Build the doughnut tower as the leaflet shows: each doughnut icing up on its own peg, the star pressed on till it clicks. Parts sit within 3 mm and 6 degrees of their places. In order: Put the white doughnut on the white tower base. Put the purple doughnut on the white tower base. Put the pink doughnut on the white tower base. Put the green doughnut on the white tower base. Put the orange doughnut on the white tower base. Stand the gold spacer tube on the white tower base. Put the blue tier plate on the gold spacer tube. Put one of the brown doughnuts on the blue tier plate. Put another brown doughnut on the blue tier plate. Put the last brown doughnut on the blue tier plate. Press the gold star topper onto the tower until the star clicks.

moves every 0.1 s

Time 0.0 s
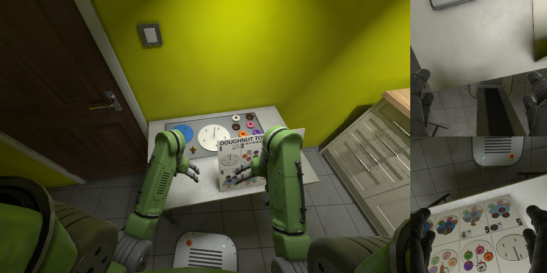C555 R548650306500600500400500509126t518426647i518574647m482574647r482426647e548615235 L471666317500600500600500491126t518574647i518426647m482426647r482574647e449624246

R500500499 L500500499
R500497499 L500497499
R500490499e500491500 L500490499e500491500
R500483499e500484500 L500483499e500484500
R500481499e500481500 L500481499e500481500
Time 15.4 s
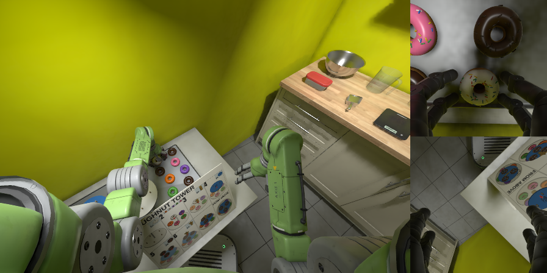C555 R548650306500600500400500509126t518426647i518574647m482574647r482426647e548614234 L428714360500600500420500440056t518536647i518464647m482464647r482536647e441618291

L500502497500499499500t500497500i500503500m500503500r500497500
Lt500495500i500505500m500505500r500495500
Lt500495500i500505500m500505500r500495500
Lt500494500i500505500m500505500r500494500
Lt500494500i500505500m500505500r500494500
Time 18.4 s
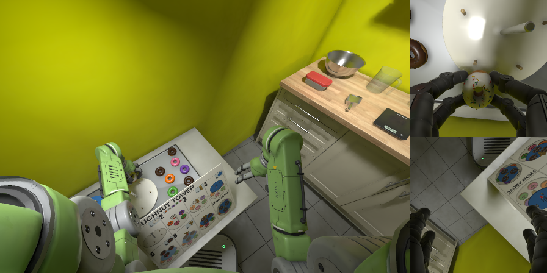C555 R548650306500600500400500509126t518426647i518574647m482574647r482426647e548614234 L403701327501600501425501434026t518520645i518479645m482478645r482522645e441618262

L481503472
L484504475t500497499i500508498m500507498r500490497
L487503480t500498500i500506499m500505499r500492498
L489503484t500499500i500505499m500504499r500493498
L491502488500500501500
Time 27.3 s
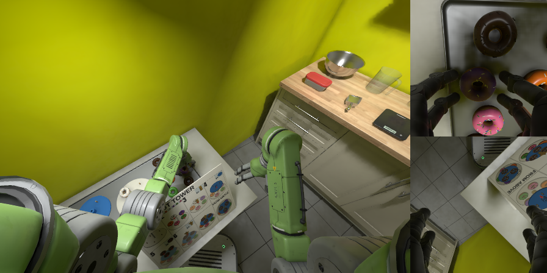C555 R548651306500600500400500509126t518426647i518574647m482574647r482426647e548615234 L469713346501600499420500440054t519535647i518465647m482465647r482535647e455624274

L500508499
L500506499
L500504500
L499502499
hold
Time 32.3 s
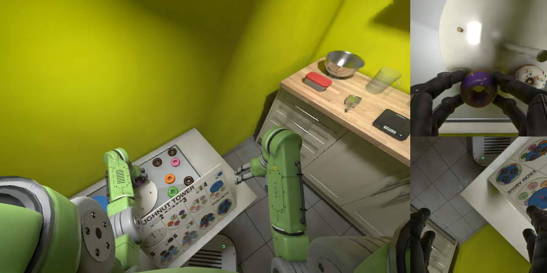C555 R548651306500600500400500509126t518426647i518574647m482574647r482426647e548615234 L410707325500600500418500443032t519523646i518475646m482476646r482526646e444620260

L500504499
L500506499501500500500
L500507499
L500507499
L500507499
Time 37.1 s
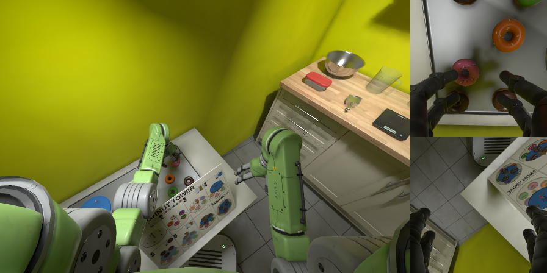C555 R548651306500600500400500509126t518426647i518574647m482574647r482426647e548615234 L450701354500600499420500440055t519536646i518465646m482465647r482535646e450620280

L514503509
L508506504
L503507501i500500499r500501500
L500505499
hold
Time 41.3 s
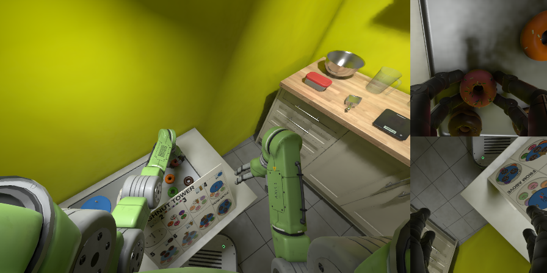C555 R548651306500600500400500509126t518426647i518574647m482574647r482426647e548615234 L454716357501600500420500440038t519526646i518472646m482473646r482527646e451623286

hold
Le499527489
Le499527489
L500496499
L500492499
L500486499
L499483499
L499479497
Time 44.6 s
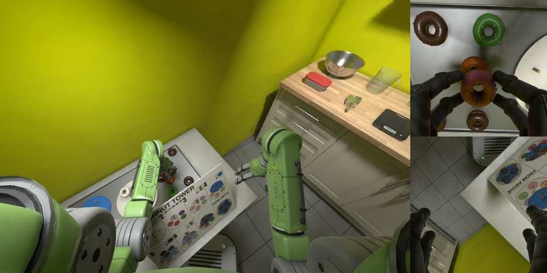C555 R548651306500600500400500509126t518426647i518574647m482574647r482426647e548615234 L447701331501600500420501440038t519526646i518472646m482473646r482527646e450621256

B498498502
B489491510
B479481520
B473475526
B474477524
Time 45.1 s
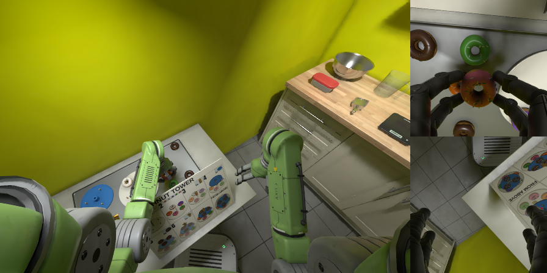C555 R549650305500600500400500509126t518426647i518574647m482574647r482426647e548614233 L448701330501600500420501440038t519526646i518472646m482473646r482527646e450621256

B482485515
B491497509
B490511517
B480522533
B471528544
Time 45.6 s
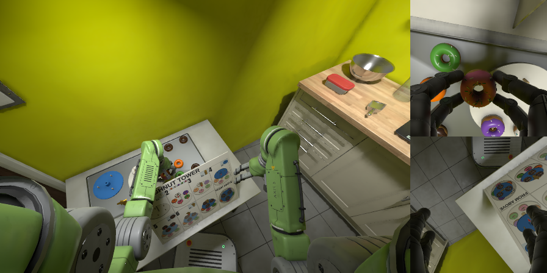C555 R546651305500600499400500509126t518426647i518574647m482574647r482426647e547614231 L445701330500600499420500440038t519526646i518472646m482473646r482527646e449621254

B469529545
B474524536
B485513520
hold
hold
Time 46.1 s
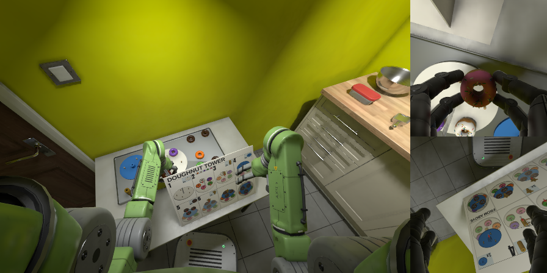C554 R550650308500600501400500509126t518426647i518574647m482574647r482426647e551615239 L449700334501600501420502440038t519526646i518472646m482473646r482527646e452621260

hold
hold
hold
hold
hold
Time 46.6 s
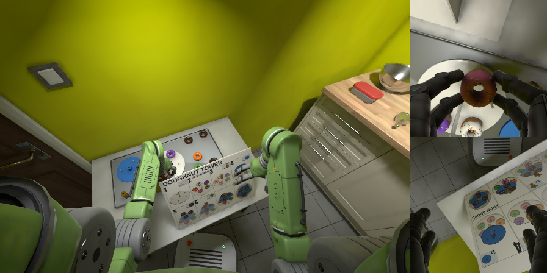C555 R548650306500600500400500509126t518426647i518574647m482574647r482426647e549615234 L447700331501600501420501440038t519526646i518472646m482473646r482527646e450621255

hold
hold
hold
hold
L500501501
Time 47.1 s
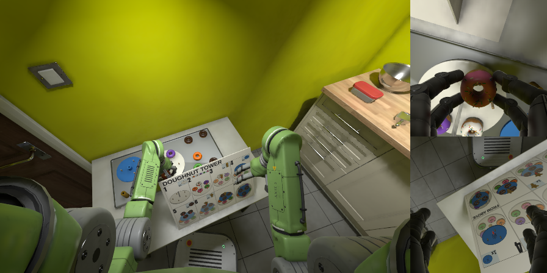C555 R548651306500600500400500509126t518426647i518574647m482574647r482426647e548615233 L447701331501600500420501440038t519526646i518472646m482473646r482527646e449621255

L500503502500502500500e500496506
L501506504500503500500i500502500e500491511
L503508507500504500500e500488515
L505509510500505500500e500487517
L506508509500505500500e501486516
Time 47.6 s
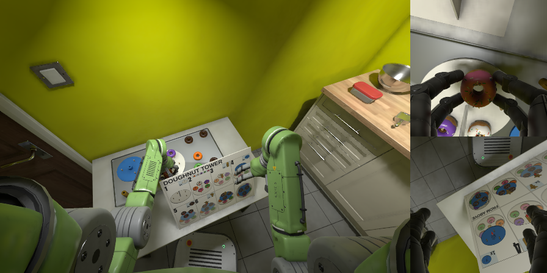C555 R548651306500600500400500509126t518426647i518574647m482574647r482426647e548615235 L449705336501600500416500445038t519526646i518472646m482473646r482527646e450617262

L506506506500504500500e501487513
L504504503500503500500
Lr500498500e501495504
hold
L500499499501500500500
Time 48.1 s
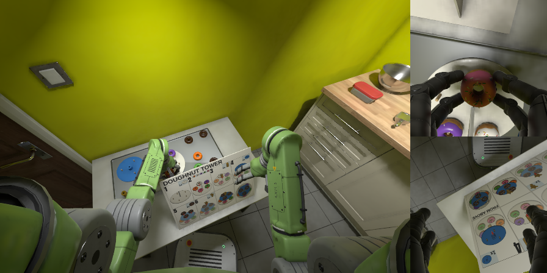C555 R548651306500600500400500509126t518426647i518574647m482574647r482426647e548615234 L450706337500600500414500448038t519526646i518472646m482473646r482527646e450613266

hold
hold
hold
L500499499
L499496498
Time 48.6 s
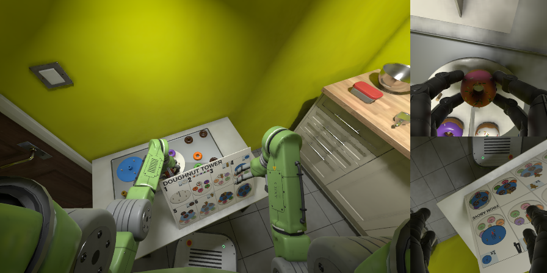C555 R548651306500600500400500509126t518426647i518574647m482574647r482426647e548615234 L450706337500600500414500449038t519526646i518472646m482473646r482527646e450613266

L499495498
hold
hold
hold
L500500500
L500501500
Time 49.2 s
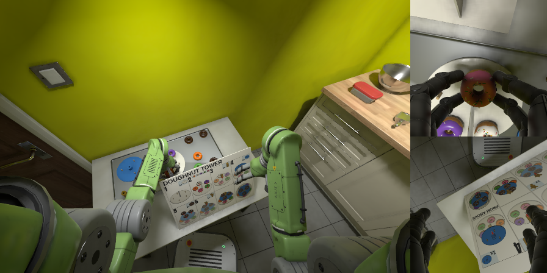C555 R548651306500600500400500509126t518426647i518574647m482574647r482426647e548615234 L450705337500600500414500449038t519526646i518472646m482473646r482527646e450613266

L500504499e500506501
L500506499
L500507499
L500508499
L500509499
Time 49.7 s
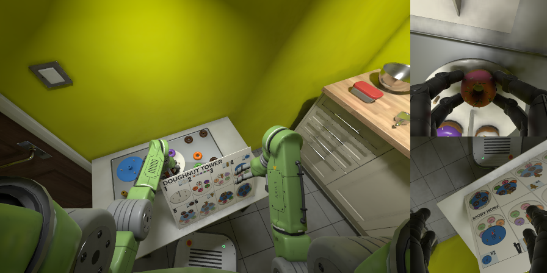C555 R548650306500600500400500509126t518426647i518574647m482574647r482426647e548614234 L450708337500600500414500448038t519526646i518472646m482473646r482527646e450614266

L500507500500500500500
L500506499
L500504499
L500503499
L500502499
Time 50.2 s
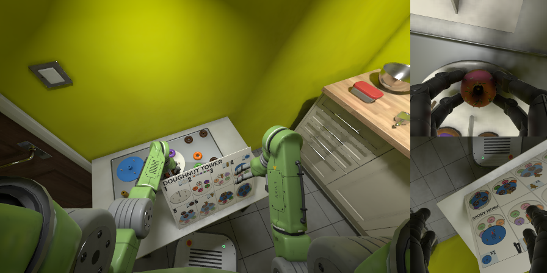C555 R548650306500600500400500509126t518426647i518574647m482574647r482426647e548614234 L450711337500600500414500448038t519526646i518472646m482473646r482527646e450616267

L500501499
Lt500499500
Li500501500m500501500r500499500
Lt500501500i500499500m500499500r500501500
Lt500501500i500498500m500498500r500502500
Lt500502500i500498500m500498500r500502500
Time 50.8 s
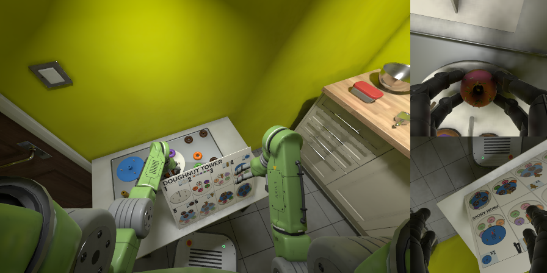C555 R548650306500600500400500509126t518426647i518574647m482574647r482426647e548614234 L450712337500600500414500448040t519528646i518471646m482472647r482529646e450616267

Lt500503500i500497500m500497500r500503500
Lt500506500i500494500m500494500r500506500
Lt500507500m500494500r500506500
Lm500495500
Li500498500
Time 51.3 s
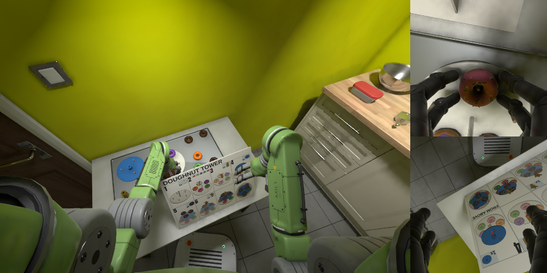C555 R548650306500600500400500509126t518426647i518574647m482574647r482426647e548614234 L450712337500600500414500448054t519535646i518465646m482465646r482535646e450616267

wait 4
L500500499
L500502499
hold
hold
hold
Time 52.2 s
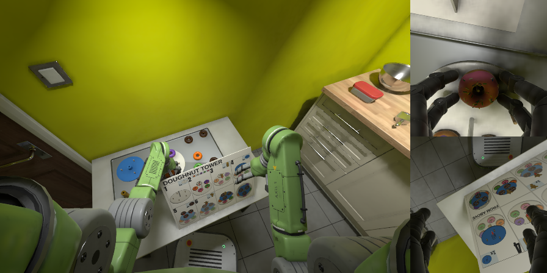C555 R548650306500600500400500509126t518426647i518574647m482574647r482426647e548614234 L450712337500600500414500448055t519536646i518465646m482464646r482535646e450616267

L500496499
L500491499
L501486499
L501482499
L503480500
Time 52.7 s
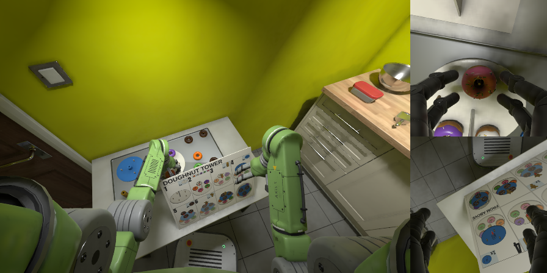C555 R548650306500600500400500509126t518426647i518574647m482574647r482426647e548614234 L450706337500600500414500449055t519536646i518465646m482464646r482535646e450614266

L506481501
L515485504500501501500
L525490507
L533495510500502500500
L538499511500503499500
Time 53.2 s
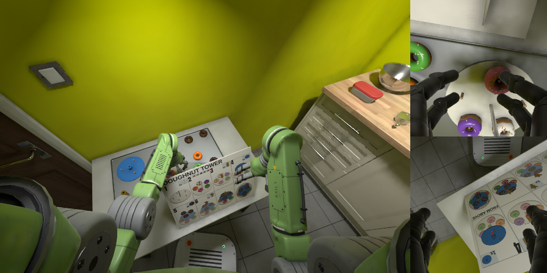C555 R548650306500600500400500509126t518426647i518574647m482574647r482426647e548614234 L461701341499600500413499450055t519536646i518465646m482464646r482535646e452613268

L539500512500503499500
L539500512500502500500i500501500m500501500r500499500
L537500511500502500500i500500501
L535500510500503499500
L531499509
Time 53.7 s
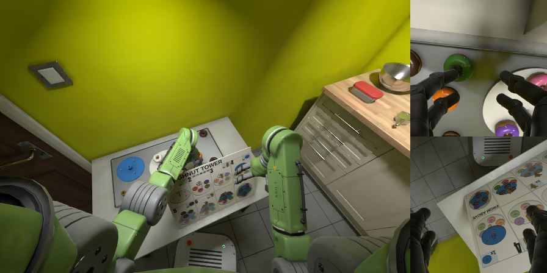C555 R548650306500600500400500509126t518426647i518574647m482574647r482426647e548614234 L481701347499600499411499455055t519536646i518465647m482465647r482535646e458614276

L527499507500502499500
L520502504t500499500
L513506502
L506508499
L502507497
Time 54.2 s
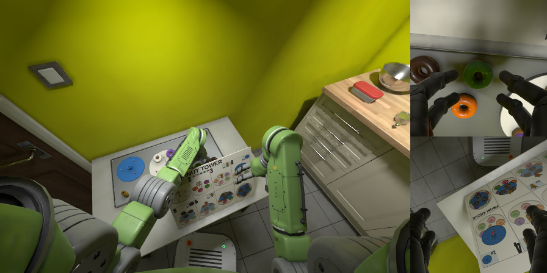C555 R548650306500600500400500509126t518426647i518574647m482574647r482426647e548614234 L489704348500600499410499456054t519535646i518465647m482465647r482535646e463615281

L500504498
Le498509496
Le498508496
hold
hold
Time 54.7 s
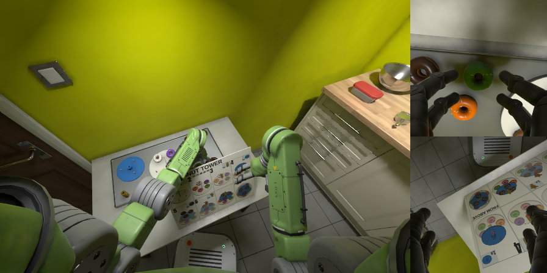C555 R548650306500600500400500509126t518426647i518574647m482574647r482426647e548614234 L489705348500600499410500456054t519535646i518465647m482465647r482535646e462617280

L500502499499500499500
L500504499497500498500
L500507499495500498500
L500509500495501498500
L499511500497500498500
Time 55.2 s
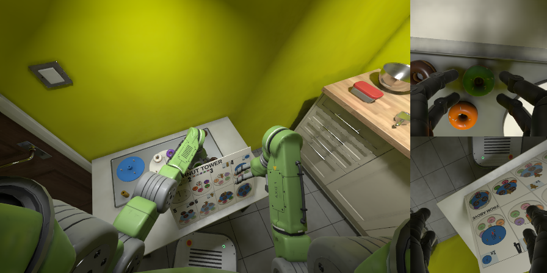C555 R548650306500600500400500509126t518426647i518574647m482574647r482426647e548614234 L489708348503600493410499456054t519535646i518465647m482465647r482535646e463617284

L499512499498500499500
L499511498
L500508499
L500507499
L500506500
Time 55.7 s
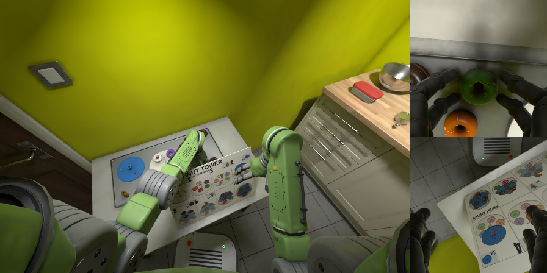C555 R548650306500600500400500509126t518426647i518574647m482574647r482426647e548614234 L489713348503600492410499456054t519535646i518465647m482465647r482535646e464619287

L500505499
L499503499
hold
hold
Lt500497500i500503499m500503500r500498500
Lt500495500i500505499m500505500r500495500
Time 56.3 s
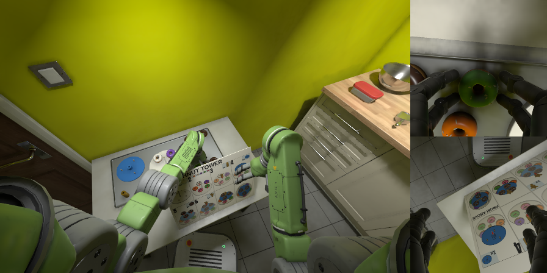C555 R548650306500600500400500509126t518426647i518574647m482574647r482426647e548614234 L489715348503600492410499456051t519533646i518466646m482466647r482534646e464619287

L500500499t500495500i500505500m500505500
Lt500495500i500505500m500505500r500495500e498507496
Lt500495500i500504500m500505500r500496500
Lt500495500i500505500m500505500r500500501
Lt500499500i500501500m500502500r500499500
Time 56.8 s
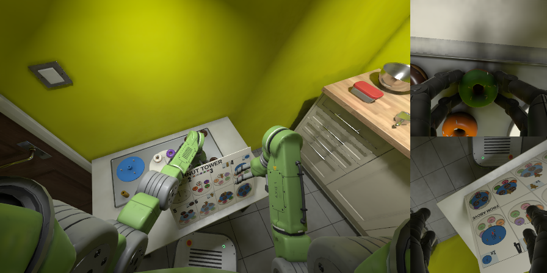C555 R548650306500600500400500509126t518426647i518574647m482574647r482426647e548614234 L489715348503600492410499456040t519527647i518471647m482471647r482530647e463620287

Lt500497499i500505499m500506499r500494499
hold
hold
L500495499500499500500
L500491499500498500500r500496499
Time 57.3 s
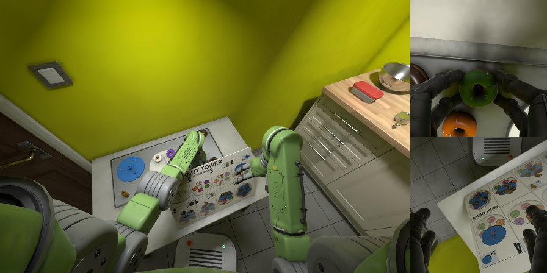C555 R548650306500600500400500509126t518426647i518574647m482574647r482426647e548614234 L489714348503600492411499455038t519526646i518472646m482472647r482528647e463620286

L500485500501497500500
L499481500500496500500
L498479499500494500500
L496478500500492500500
L491482501500489500500
